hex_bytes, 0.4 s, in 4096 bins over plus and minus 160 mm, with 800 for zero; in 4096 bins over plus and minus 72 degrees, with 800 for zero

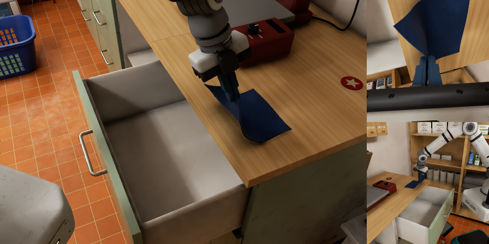R 107 475 541, 35 93 -12, 87 -27 42, 2. Camera 818, 0 72 69, 100 0 0

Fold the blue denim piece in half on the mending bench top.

859A389119CA804788FF2
